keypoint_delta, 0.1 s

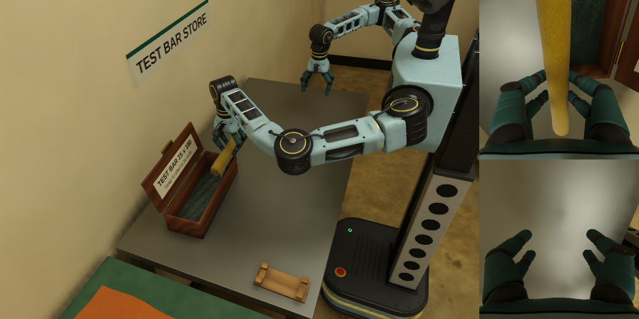R 268 728 1257, 0 100 0, 92 0 -39, 79, tips 19 -48 131, 19 48 131, -19 48 131, -19 -48 131. L -78 723 895, 1 100 0, -92 1 40, 21, tips 19 15 130, 19 -21 132, -19 -21 132, -19 17 131. Base. Camera 849, -4 66 75, 100 7 0

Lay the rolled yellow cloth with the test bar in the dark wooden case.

R500500500500500500500500500t500500500i500500500m500500500r500500500 L455498440511499495484500507t500473485i500543474m500542474r500461474 B500500500
